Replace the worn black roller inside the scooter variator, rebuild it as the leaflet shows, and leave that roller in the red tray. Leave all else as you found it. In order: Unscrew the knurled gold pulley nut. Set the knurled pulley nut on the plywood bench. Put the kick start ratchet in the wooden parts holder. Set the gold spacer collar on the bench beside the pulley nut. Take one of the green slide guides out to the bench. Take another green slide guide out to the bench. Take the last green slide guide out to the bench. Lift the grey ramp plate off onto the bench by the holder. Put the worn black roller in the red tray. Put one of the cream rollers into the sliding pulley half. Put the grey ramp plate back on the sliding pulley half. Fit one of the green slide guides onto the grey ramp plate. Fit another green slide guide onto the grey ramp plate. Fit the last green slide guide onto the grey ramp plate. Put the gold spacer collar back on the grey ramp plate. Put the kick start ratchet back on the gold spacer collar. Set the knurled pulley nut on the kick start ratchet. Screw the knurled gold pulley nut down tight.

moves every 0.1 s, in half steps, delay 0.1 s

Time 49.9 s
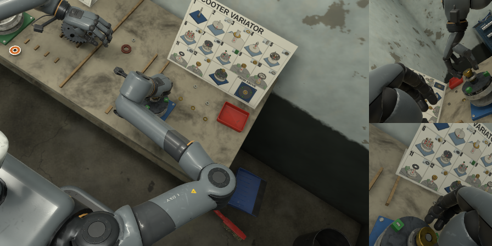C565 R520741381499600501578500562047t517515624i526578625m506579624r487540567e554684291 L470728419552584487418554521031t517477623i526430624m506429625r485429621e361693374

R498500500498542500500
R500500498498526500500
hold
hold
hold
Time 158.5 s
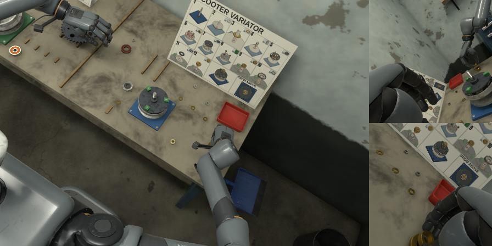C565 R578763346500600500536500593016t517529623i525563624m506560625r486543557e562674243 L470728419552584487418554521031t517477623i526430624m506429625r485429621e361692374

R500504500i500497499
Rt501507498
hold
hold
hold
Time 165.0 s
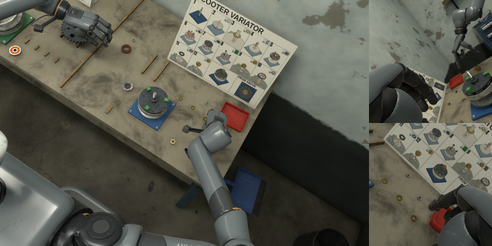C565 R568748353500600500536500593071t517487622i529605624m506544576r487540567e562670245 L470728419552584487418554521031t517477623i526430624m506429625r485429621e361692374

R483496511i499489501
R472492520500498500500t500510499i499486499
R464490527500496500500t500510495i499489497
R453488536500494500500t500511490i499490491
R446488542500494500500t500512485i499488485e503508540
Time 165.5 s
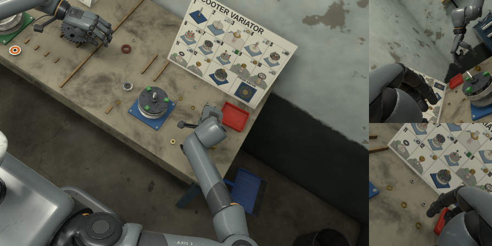C565 R562747357500600500534500594047t517503623i527589624m506544575r487540567e563672248 L470728419552584487418554521031t517477623i526430624m506429625r485429621e361692374

R444488544500496500500t500511488i499489487e502508544
R444488542500496500500t500510493i499490493e500510544
R442488542500494500500t500510497i499490498
R444486542500494500500t500502499i500498499
R444488542500494500500t500499500i500499500
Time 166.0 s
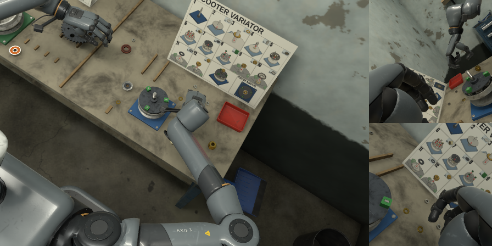C565 R547743369500600500530500595021t517520608i526572609m506544575r487540567e563675260 L470728419552584487418554521031t517477623i526430624m506429625r485429621e361692374

R444490542t500501500i500498500
R453502534502496500500
R464516527t500504500
R476524518t500501500
R485522511500500500500
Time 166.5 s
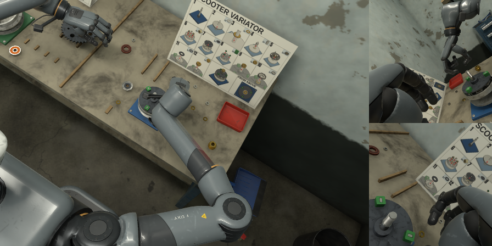C565 R534743379500600500526500597016t517523607i526568609m506544575r487540567e561679272 L470728419552584487418554521031t517477623i526430624m506429625r485429621e361692374

R494514504i500499500e497502510
Rt500503499i500496499m500500498r500501498
Rt500501500i500500501m500500499r500501500
R500500500t500501500i500501500m500500501
Rm500500501r500500501
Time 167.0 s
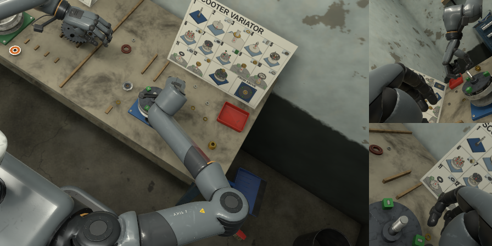C565 R532746380500600500526500597013t517525607i526566608m506544574r487541566e561681274 L470728419552584487418554521031t517477623i526430624m506429625r485429621e361692374

Rt500499503i500504504
Rt499491511i501513513
Rt499477516i502527516
Rt500467511i503530510
Rt501473504i502523501
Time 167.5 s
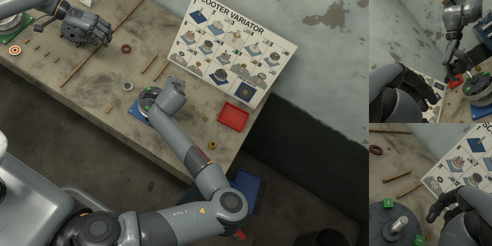C565 R532746381500600500526500597031t516516618i527582622m506544575r487541567e561681274 L470728419552584487418554521031t517477623i526430624m506429625r485429621e361692374

Rt501484499i501511498
hold
Rt500497499i500501500
Rt500505501i500497501
Rt500511502i499488502
Rt500516501i499484501
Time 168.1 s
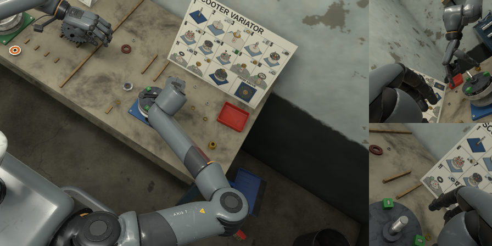C565 R532746380500600500526500597069t517489622i529604624m506544575r487541567e561681274 L470728419552584487418554521031t517477623i526430624m506429625r485429621e361692374

Rt500514500i499487500
Rt500511500i499490500
Rt500511500i499489500
Rt500514500i499488500
Rt500513500i499489500
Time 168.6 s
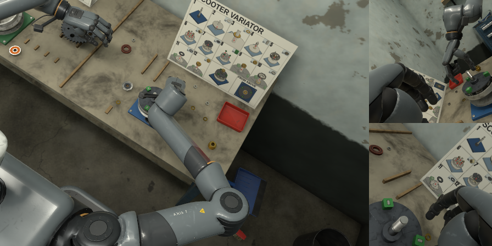C565 R532746380500600500526500597039t517509624i527584625m506544575r487541567e561681274 L470728419552584487418554521031t517477623i526430624m506429625r485429621e361692374

Ri499489500
Rt500506500i500495500
Rt500497500i500497500
Rt500501499i500495499m500500499r500500499
Rt500501500i500497500m500500499r500499500
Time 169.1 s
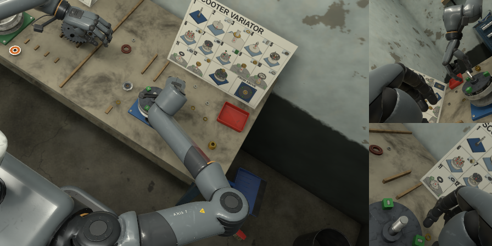C565 R532746380500600500526500597020t517520624i526571625m506544575r487541567e561681274 L470728419552584487418554521031t517477623i526430624m506429625r485429621e361692374

Rm500499500
Rt499499500m500500501
Rt499500500
Rt500502500
Rt500503500
R500502500
R500506498502500500500
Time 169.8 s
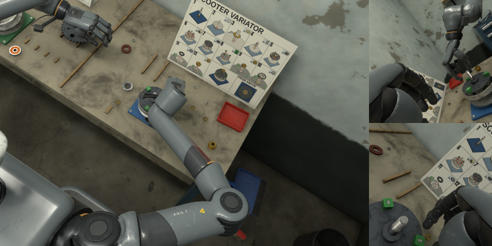C565 R532746380500600500526500597016t517523623i525568625m506544575r487540567e561681274 L470728419552584487418554521031t517477623i526430624m506429625r485429621e361692374

R498508498504498498500
R498508498504498498500
R498508498504500498500
R500506498
R500504500502500500500
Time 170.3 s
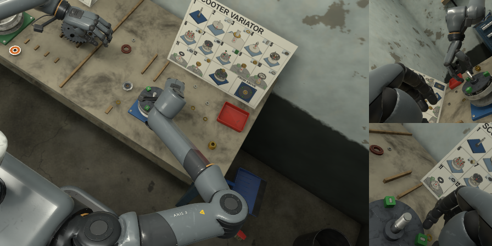C565 R532748380501600503525497597015t517524623i525568625m506544575r487540567e561683273 L470728419552584487418554521031t517477623i526430624m506429625r485429621e361692374

R500504500
hold
hold
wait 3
R500502500
hold
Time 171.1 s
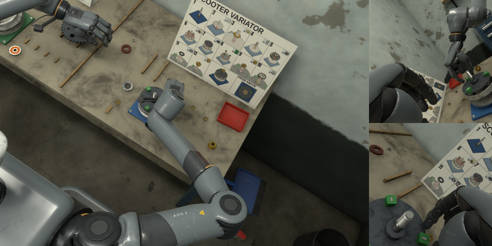C565 R532749380501600504525496597015t517524623i525568625m506544575r487540567e561683273 L470728419552584487418554521031t517477623i526430624m506429625r485429621e361692374

R500502500
R500502500
hold
R500502500
R500502500
R500502498
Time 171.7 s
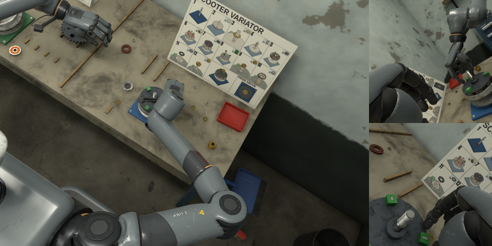C565 R532750380501600504525496597015t517524623i525568625m506544575r487540567e560684273 L470728419552584487418554521031t517477623i526430624m506429625r485429621e361692374

R500504498
hold
hold
R500500500
hold
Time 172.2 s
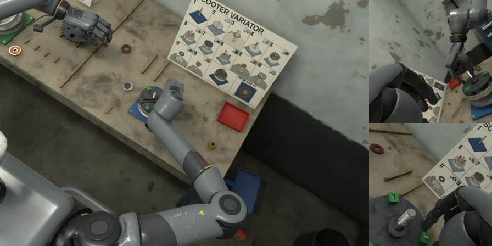C565 R532750380501600504525496597015t517525623i525568625m506544575r487540567e560684273 L470728419552584487418554521031t517477623i526430624m506429625r485429621e361692374

hold
hold
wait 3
Rt500504500i500494500
hold
Rt500504500i499494500
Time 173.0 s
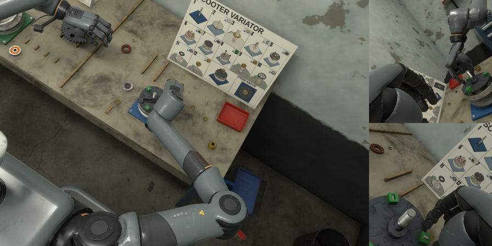C565 R532750380501600504525496597014t517525623i525567625m506544575r487540567e560684273 L470728419552584487418554521031t517477623i526430624m506429625r485429621e361692374

Rt500504500i499494500
Rt500504500i499494500
Rt500504500
R500500500t500504500i500499499
Rt500501500i500496499
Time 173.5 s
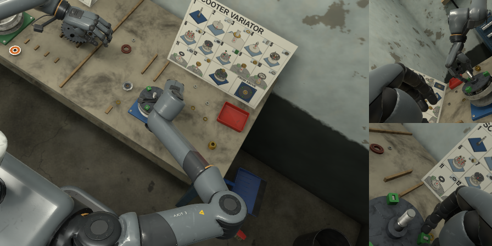C565 R532750380501600504525496597004t517531624i525559626m506544575r487540567e560684273 L470728419552584487418554521031t517477623i526430624m506429625r485429621e361692374

Rt500504499i499492498m500500498r500501499
Rt501507498i499488496m500500497r500500497
Rt501508498i499488496
Rt502510497i499488496m500500497r500500497
Ri499489496m500500497r500500497
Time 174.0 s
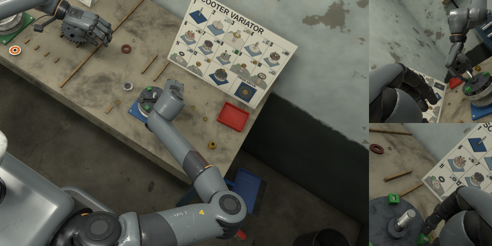C565 R532750380501600504525496597002t516531624i524557625m506544573r487540564e560684273 L470728419552584487418554521031t517477623i526430624m506429625r485429621e361692374

Rm500500497r500500497
Rm500500497r500500497
hold
Rm500500497r500500497
hold
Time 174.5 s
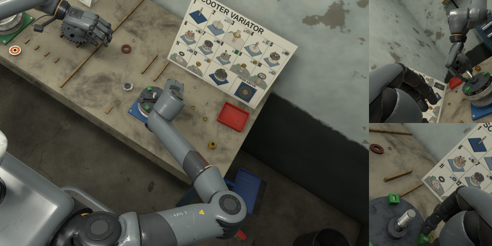C565 R532750380501600504525496597002t516532623i524557625m506544568r487540560e560684273 L470728419552584487418554521031t517477623i526430624m506429625r485429621e361692374

Rm500500497r500501498
hold
hold
R500498498m500501498r500501499
R500496500
R500494500
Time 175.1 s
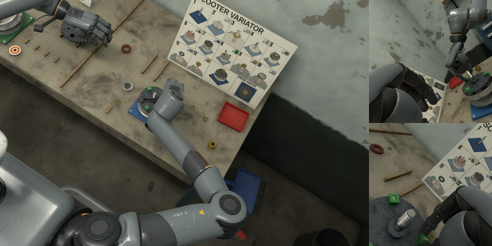C565 R532750380501600504525496597002t516532623i524557625m506545564r487542557e560684273 L470728419552584487418554521031t517477623i526430624m506429625r485429621e361692374

R500492500
R500490500
R500490500
R500492500
R500492500
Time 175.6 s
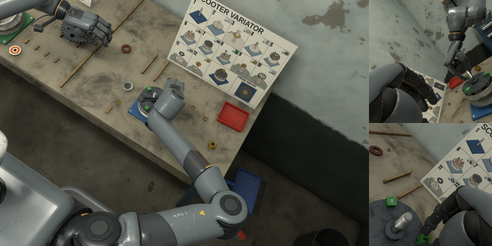C565 R532748380501600504525496597003t516531623i524556625m506545563r487542557e561683273 L470728419552584487418554521031t517477623i526430624m506429625r485429621e361692374

R500490500
R500490500
R500490500
R500492500
R500492500
